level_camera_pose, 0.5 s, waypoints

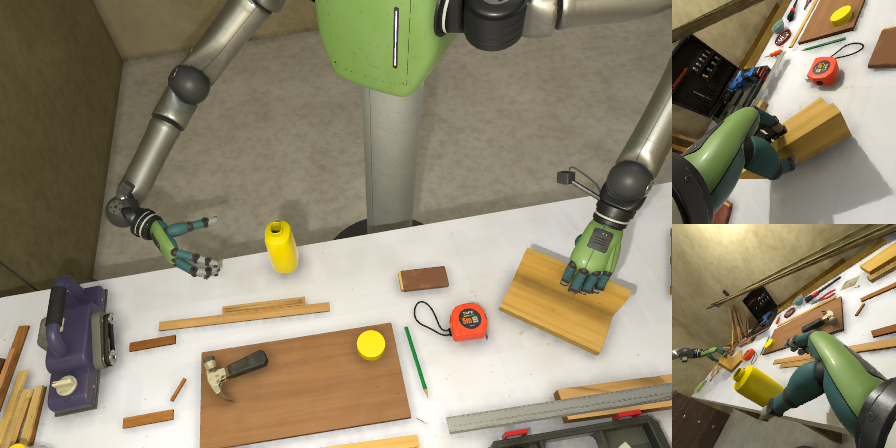R -333 894 593, 97 21 14, 14 0 -99, 96, tips 15 -13 123, 21 105 124, 4 106 125, -12 107 122, -28 104 102. L 408 933 504, 0 100 0, 51 0 86, 25, tips 15 -26 124, 21 -65 125, 4 -66 125, -12 -65 122, -28 -69 109. Camera 1019, -6 82 57, 100 7 0
R417724398597521514514500401096t500500500i500500500m500500500r500500500l500500500 L602733376500600500551500586025t500500500i500500500m500500500r500500500l500500500

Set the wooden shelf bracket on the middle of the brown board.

Rt500499500m500499500r500500499l501499500 L602733376500600500551500586001t500492500i500506500m500510500r500502499l501510500
